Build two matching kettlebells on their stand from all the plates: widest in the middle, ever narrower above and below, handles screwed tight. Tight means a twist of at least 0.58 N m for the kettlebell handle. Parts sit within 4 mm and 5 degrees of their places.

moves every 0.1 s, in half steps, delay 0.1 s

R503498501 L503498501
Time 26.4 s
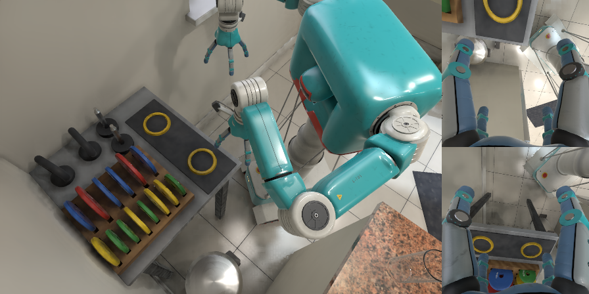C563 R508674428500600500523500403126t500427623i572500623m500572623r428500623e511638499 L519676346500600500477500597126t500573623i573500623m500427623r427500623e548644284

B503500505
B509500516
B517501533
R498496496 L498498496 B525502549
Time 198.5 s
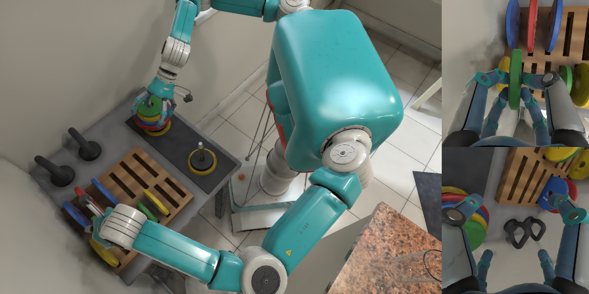C563 R448684375457578454424441472108t500439623i561500623m500561623r439500623e486642470 L430682285449585515493479597018t500515622i516500622m500484622r483500623e523656256

R520490465476498522500 L536474567t499478486i470501479m497530479r534501473
R517492464477498524500 L536474567t499478486i470501479m497530479r534501473
R519490463477498524500 L536474567t499478486i470501479m497530479r534501473
R518490466477498524500 L535474565t499478486i470501479m497530479r534501473
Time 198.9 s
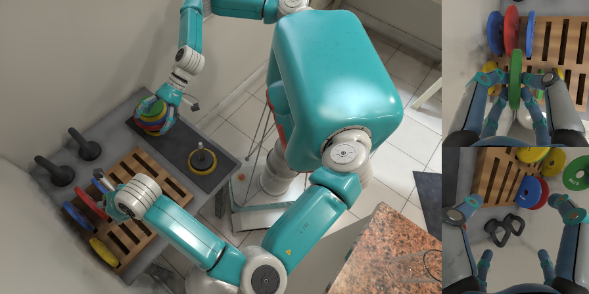C563 R452682367446560441436425483108t500439623i561500623m500561623r439500623e486649470 L437677299449585515493479597018t500515622i516500622m500484622r483500623e523655256

R518490466477500524500 L537474564t499478486i471501479m497530479r534501473
R517490464477500524500 L537474564t499478486i471501479m497530479r534501473
R517490464477498524500 L537474564t499478486i471501479m497530479r534501473
R517490464477498524500 L537474564t499478486i471501479m497530479r534501473
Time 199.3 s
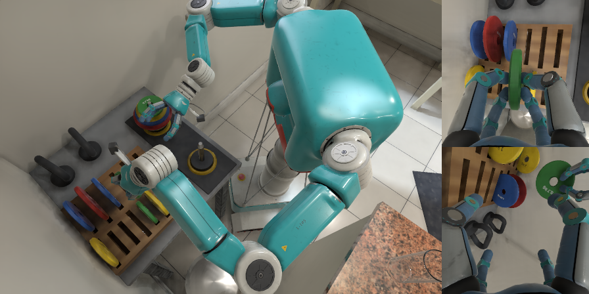C563 R455680359438538432450413497108t500439623i561500623m500561623r439500623e487662467 L444673314449585515493479597018t500515622i516500622m500484622r483500623e520653259

R517490464476498522500 L533474562t499478486i471501479m497530479r534501473
R517490464477498524500e524564473 L532478555t499478486i471501479m497530479r534501473
R513492470480500522500 L523482540t499478486i471501479m497530479r534501473
R514492475483500518500 L517484527t499478486i471501480m497530480r534501473
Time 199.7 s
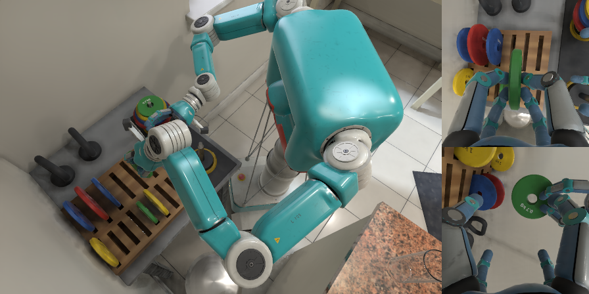C563 R458678351434515426465407512108t500439623i561500623m500561623r439500623e491676461 L450669327449585515493479597018t500515622i516500622m500484622r483500623e516651264

R510494481486500512500 L511488512t499478486i471501480m497530480r534501473
R508494489492500506500 L507492505501500502500t499478486i471501480m497530480r534501473
R506494494496500505500 Lt499478486i471501480m497530480r535501472
Lt499478486i471501480m497530480r535501472
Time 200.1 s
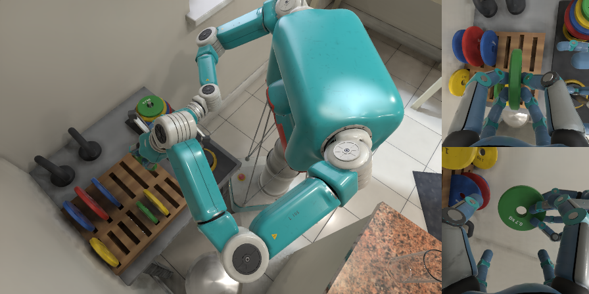C563 R460677346433501425474406522108t500439623i561500623m500561623r439500623e495684457 L452668330449585515493479597018t500515622i516500622m500484622r484500623e514651266

L502492499t499478486i471501480m497530480r534501473
Lt499478486i471501480m497530480r534501473
Lt499478486i471501480m497530480r534501473
R499498498498498501500 Lt499478486i471501480m496530480r535501472
